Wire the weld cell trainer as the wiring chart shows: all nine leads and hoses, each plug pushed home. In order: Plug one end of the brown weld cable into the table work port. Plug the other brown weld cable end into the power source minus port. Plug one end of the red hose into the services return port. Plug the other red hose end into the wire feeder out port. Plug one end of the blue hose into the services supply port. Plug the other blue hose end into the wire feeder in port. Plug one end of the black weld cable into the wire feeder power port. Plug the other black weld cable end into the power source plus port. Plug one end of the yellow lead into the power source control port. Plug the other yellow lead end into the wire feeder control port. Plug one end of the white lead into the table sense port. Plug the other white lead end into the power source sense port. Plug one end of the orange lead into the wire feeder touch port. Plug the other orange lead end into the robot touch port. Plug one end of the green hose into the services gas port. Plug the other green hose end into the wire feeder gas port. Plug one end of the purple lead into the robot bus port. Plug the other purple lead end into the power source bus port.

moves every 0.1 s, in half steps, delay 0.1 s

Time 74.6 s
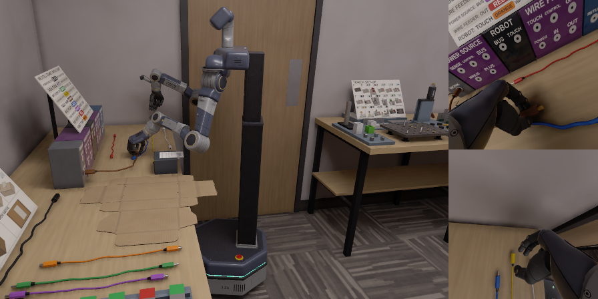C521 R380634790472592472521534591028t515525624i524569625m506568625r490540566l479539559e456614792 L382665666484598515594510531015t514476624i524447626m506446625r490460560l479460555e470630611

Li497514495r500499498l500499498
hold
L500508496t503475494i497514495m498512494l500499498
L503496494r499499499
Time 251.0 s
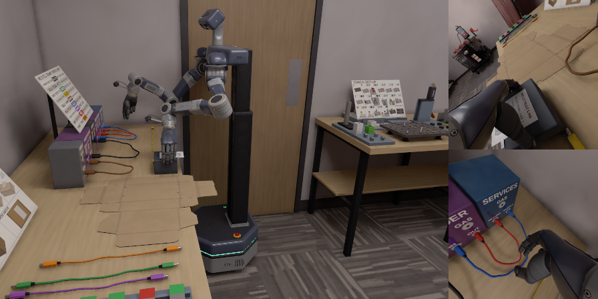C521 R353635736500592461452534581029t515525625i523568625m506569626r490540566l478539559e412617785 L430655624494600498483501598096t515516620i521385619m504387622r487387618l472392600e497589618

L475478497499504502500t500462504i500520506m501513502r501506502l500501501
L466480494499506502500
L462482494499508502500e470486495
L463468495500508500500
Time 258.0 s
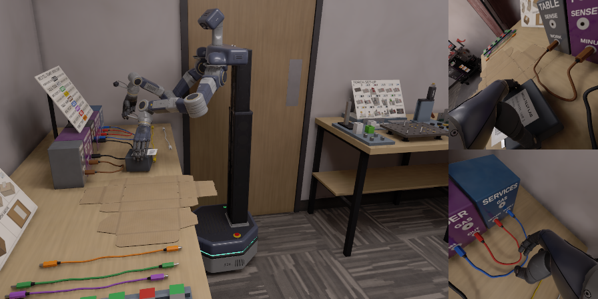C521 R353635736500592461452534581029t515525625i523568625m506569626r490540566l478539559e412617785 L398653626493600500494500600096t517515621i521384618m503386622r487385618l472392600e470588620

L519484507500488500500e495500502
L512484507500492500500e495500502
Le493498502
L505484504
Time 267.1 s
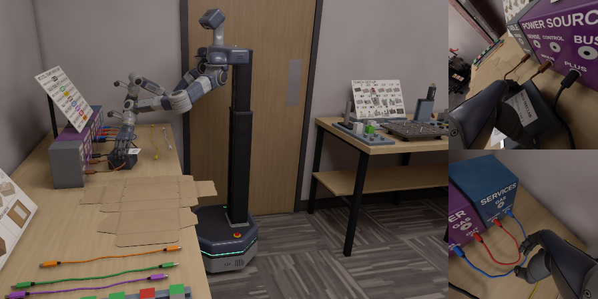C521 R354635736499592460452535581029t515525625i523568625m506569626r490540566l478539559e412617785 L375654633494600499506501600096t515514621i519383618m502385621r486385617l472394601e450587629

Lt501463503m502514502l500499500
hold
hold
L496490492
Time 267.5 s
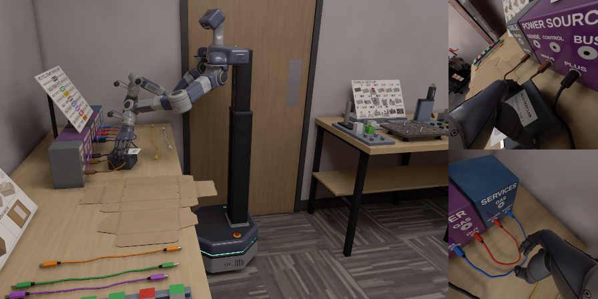C521 R354635736499592460452535581029t515525625i523568625m506569626r490540566l478539559e412617785 L375654633494600499506501600096t515514621i519383618m501385621r486385617l471392600e450587629

L498482495l501502501
L495480492
L493482489
L495486490
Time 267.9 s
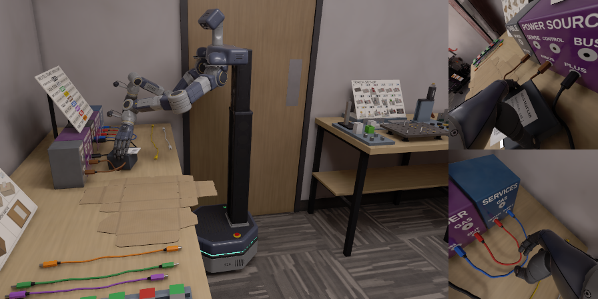C521 R353635736500592461452534581029t515525625i523568625m506569626r490540566l478539559e412617785 L375653632494600500506500600096t514514621i519384618m502385621r486385617l472392600e450586628

L496488492e496494500
L496492492e495498502
Le495496502
L496492492
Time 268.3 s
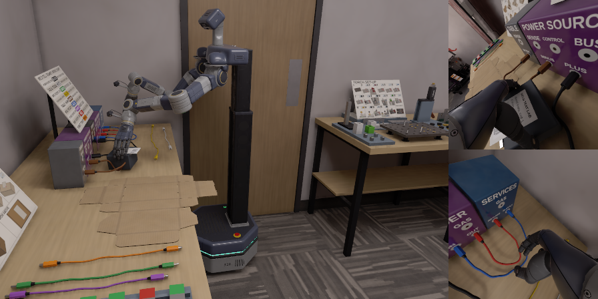C521 R354634736499592460452535581029t515525625i523568625m506569626r490540566l478539559e412617785 L375653632494600500506500600096t514514621i520384618m502385621r486385617l472392600e450586628

hold
hold
L495502492t501481503i500511504m501507501r501503501l500501501
Lt499500500i500500501m500501500r500500501l500499500
Lt501501499i500499499m500499499r500499499l500499499
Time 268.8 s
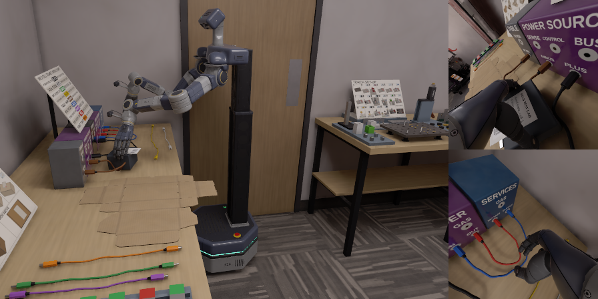C521 R354635736499592460452535581029t515525625i523568625m506569626r490540566l478539559e412617785 L375654632494600500506501600096t513515621i519383618m501385621r486385617l472392600e450586629

L496500492502500501500t501503498i501498498m501497498r501498498l501500500
Lt502502498i501496496m500496497r500496496l500496497
Lt502506497i501492494m501493494r500492494l499489491
L507500498t505515489i501490491m501488489r501491493l498485487
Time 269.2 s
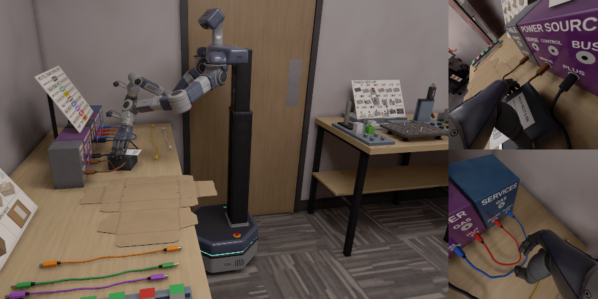C521 R353635736500592460452535581029t515525625i523568625m506569626r490540566l478539559e412617785 L373654631493600499507501600096t512520618i519381615m502382619r486382615l472392600e450586629

Lt503516486i501492494m502489491r502492493
Lt500509490r501493494
Lt499503496m501498498l499496495
L504494501t500501500l499496495
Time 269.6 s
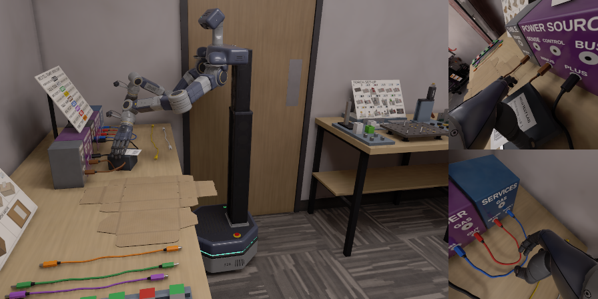C521 R353635736499592460452534581029t515525625i523568625m506569626r490540566l478539559e412617785 L374654631493600500506501600096t515536606i521370607m503370609r487372606l471379589e450586628

L504484501
L503470503e495482496
L503458503l499498497e496474494
L511452504e503476491
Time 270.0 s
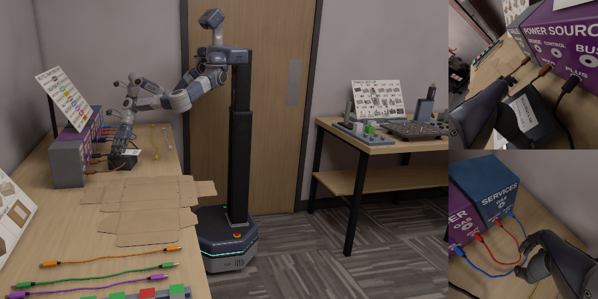C521 R353635736499592460452534581029t515525625i523568625m506569626r490540566l478539559e412617785 L374650631493600500506500600096t515537606i521370607m504370608r487369605l470377586e450585628

L523448506e511478487
L535444509e521478482
L547442511e529476479
L556444515e531478480
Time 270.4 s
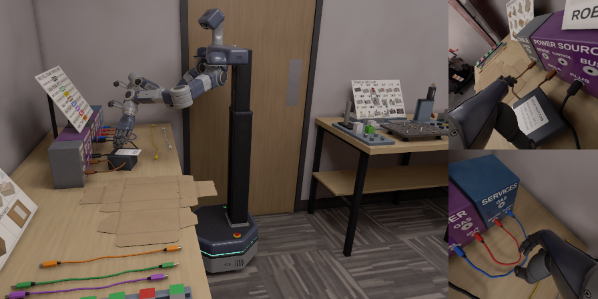C521 R353635736500592460452535581029t515525625i523568625m506569626r490540566l478539559e412617785 L378639632493600500506500600096t515537606i521370607m504370608r487369605l470377586e454579624

L558446515e533478480
L550454514
L536468511
L523480506
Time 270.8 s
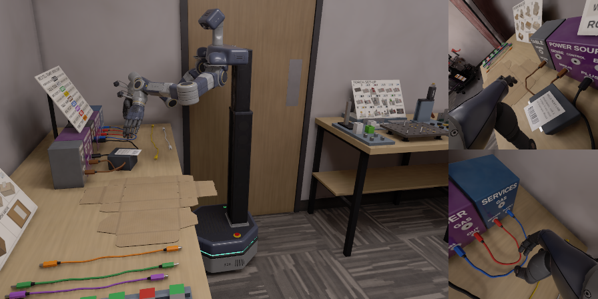C521 R354635736499592460452535581029t515525625i523568625m506569626r490540566l478539559e412617785 L390628634493600500506501600096t515537606i521370607m504370608r487369605l470377586e461574620

L513488505
L507492505
L505496504
hold
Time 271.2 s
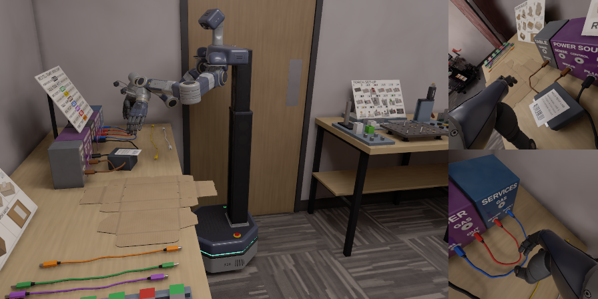C521 R353635736500592460452535581029t515525625i523568625m506569626r490540566l478539559e412617785 L393625635493600500506500600096t515537606i521370607m504370608r487369605l470377586e463574619

hold
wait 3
L500500500
hold
hold
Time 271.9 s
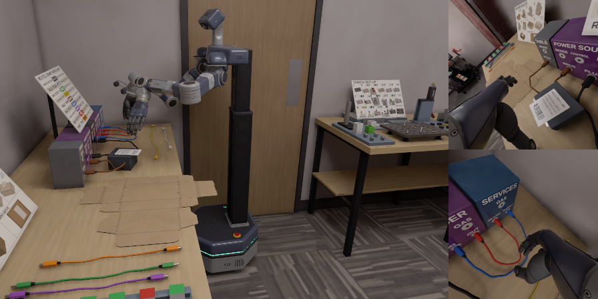C521 R353635736499592460452535581029t515525625i523568625m506569626r490540566l478539559e412617785 L393625635493600500506500600096t515537606i521370607m504370608r487369605l470377586e463574619

hold
Lt500499501i501501501
Lt500495505i501506506m501503503r500509505l499499498
Lt500488511i502514512m502511510r500542510l501519514
Lt499481514i502520514m502518514r501579488l505559516
Lt502482511i502520511m502519513r502574464l508578486
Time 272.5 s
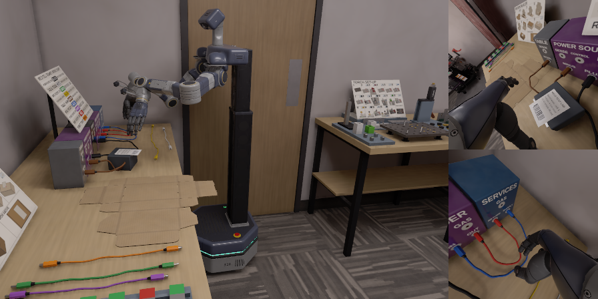C521 R353635736499592460452535581029t515525625i523568625m506569626r490540566l478539559e412617785 L393625635493600500506500600096t515531612i522376614m505373612r487385612l470383592e463574619

Lt503488506i501511506m501514508r504542457l507559457
Lt500494502l504522461
Lr501502491l501502481
Ll501500497
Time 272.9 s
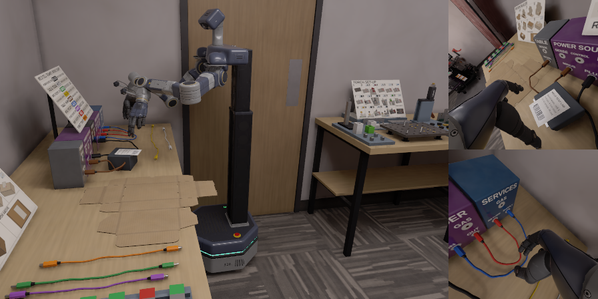C521 R353635736499592460452535581029t515525625i523568625m506569626r490540566l478539559e412617785 L393625635493600500506500600096t517513623i524394624m506393625r489460572l478462566e463574619

Lr500500498l501500498 B500501503
Lr500500498l500500498 B502504510
Lr500500498l500500498 B504509521
Lr500500498 B505515533
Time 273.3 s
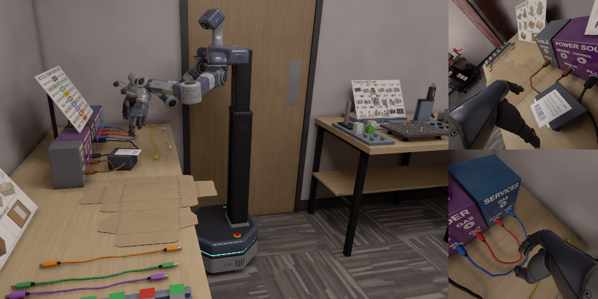C521 R354635734500592460451535580029t515525625i523568625m506569626r490540566l478539559e411617783 L394625634493600500505500600096t515513623i524396625m506394625r490460569l479462561e465574618

Lr500500498l500499499 B506519544
B508523553
B509526560
B510529567
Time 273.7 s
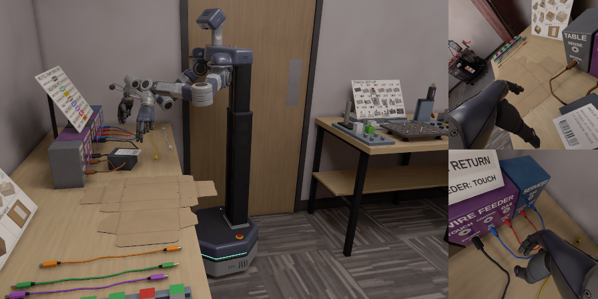C521 R355635707505592461441535573029t515525625i523568625m506569626r490540566l478539559e406617764 L409625613494600499492500600096t515512623i524396625m506394625r490460566l479461559e480574606

B510531572
B510533575
B510534577
B511533577
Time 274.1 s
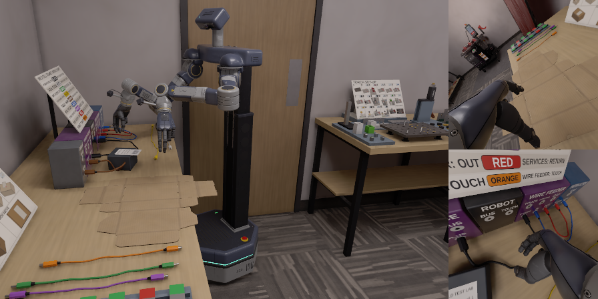C521 R366635663514592463427535559029t515525625i523568625m506569626r490540566l478539559e404617729 L438625582494600498471500596096t515512623i524396625m506394625r490460566l479461559e510574592

B510532574
B510531570
B509528565
B508525559
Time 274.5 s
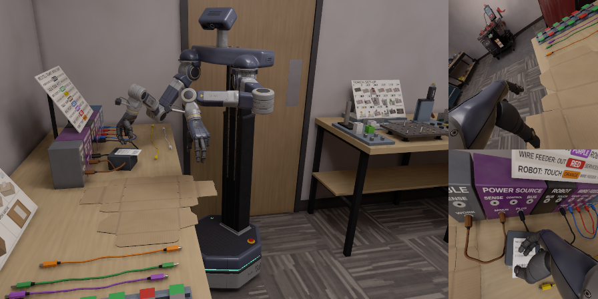C521 R388635620521592467415534541029t515525625i523568625m506569626r490540566l478539559e409617693 L477625558494600497450500587096t515512623i524396625m506394625r490460566l479461559e544574584

B507522550
B506517540
B505512530
B503508519
